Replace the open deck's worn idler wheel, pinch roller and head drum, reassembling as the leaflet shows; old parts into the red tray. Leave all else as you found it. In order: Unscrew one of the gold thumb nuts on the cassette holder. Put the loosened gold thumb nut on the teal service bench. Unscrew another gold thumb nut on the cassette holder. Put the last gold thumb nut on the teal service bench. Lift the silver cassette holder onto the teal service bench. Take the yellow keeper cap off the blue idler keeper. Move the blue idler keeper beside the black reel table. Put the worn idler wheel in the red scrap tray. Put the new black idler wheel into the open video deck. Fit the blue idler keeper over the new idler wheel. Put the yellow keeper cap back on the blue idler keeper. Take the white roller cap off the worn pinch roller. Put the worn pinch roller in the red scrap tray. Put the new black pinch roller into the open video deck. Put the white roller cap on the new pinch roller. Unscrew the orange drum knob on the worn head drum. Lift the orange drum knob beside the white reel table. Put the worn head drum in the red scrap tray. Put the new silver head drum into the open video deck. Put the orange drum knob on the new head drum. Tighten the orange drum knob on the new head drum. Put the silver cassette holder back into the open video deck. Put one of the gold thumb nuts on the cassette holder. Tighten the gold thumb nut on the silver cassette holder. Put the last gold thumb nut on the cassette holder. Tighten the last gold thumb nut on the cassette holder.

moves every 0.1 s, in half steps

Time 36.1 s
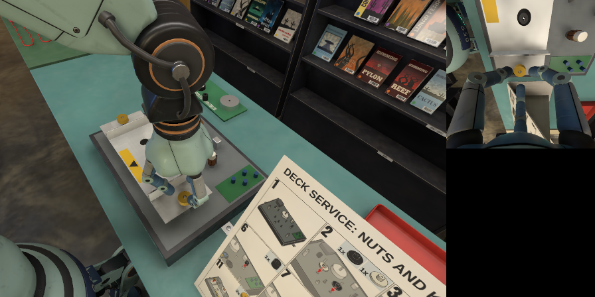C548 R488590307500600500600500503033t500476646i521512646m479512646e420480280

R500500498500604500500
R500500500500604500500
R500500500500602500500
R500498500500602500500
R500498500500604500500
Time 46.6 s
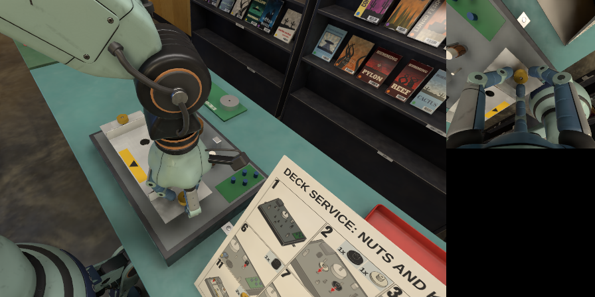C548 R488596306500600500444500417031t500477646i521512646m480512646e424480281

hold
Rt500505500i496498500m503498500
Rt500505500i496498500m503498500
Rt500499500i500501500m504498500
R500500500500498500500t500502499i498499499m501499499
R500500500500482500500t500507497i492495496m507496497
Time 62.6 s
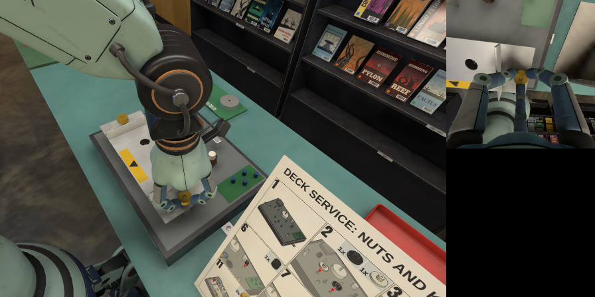C548 R488596306500600501536500407020t500483646i516510645m484509646e424480281

R500498500500410500500
R500500500500412500500
R502500500500412500500
R502500500500412500500
R502500500500412500500
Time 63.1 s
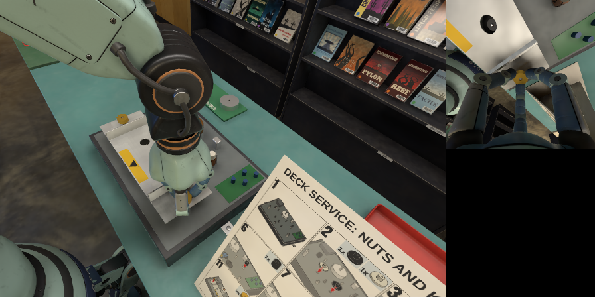C548 R488596306500600500594500465019t500483646i515509645m484508646e424480282

R500498500500412500500
R500498500500410500500
R502500500500414500500
R502500500500424500500
R500498500500440500500i487491493m516493491
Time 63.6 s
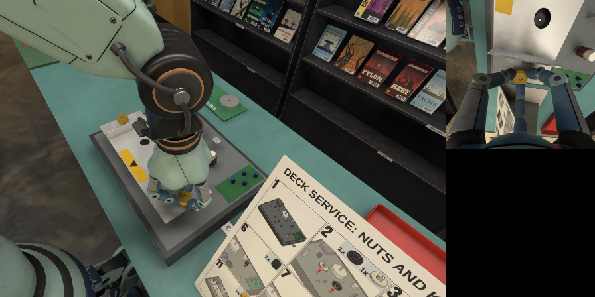C548 R488596306500600500591500542019t500483646i516509645m484508646e424480282

R500498500500466500500
R500496500500488500500
hold
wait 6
R500500500
hold
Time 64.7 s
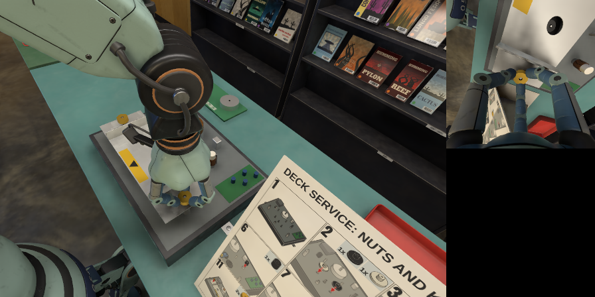C548 R488596306500600500583500556020t500482646i516509646m485509646e424480281

hold
Rm515491491
Rt500508497i491494496m510494495
Rt500502499i498499499m502499499
Rt500498500i501501500m499501500
Rt500497500i503502500m497502500
Rt500497500i503502500
Ri503501500
Ri503501500m499501500
Ri504501500
hold
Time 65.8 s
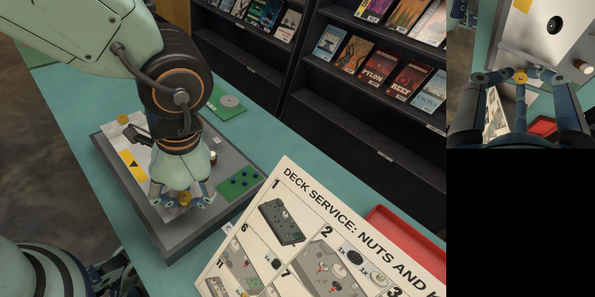C548 R488596306500600500583500556027t500478646i518511645m482511646e424480281

R500494502i505501501
R500490502500508500500
R498492502500530500500i504501501
R500498500500556500500t500498500i500500501m499500500
R500500500500580500500i499500500m498501500
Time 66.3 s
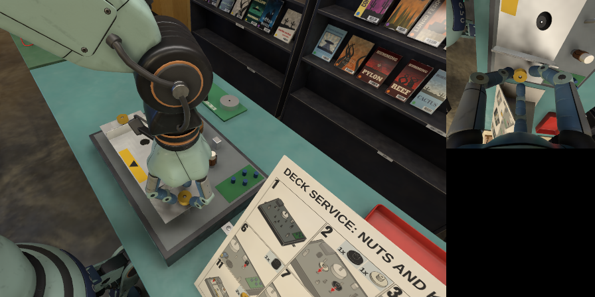C548 R488594306500600500593500536030t500478646i522512646m481511646e423480281

R500500500500594500500
R500500500500600500500i499500500
R500500500500602500500
R500500500500600500500
R500500500500602500500
